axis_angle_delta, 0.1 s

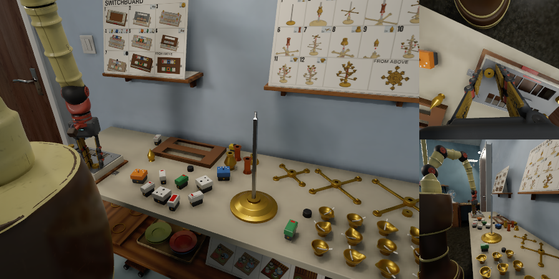R 477 179 64, 0 0 -100, -27 96 0, 34. Base. Camera -256 -534 593, 85 28 -45, 29 -96 -5

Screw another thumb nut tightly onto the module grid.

position: 0.1 -0.1 0.0; rotation: 0.00 0.00 1.00 31.5
base: 0.0 0.0 0.0
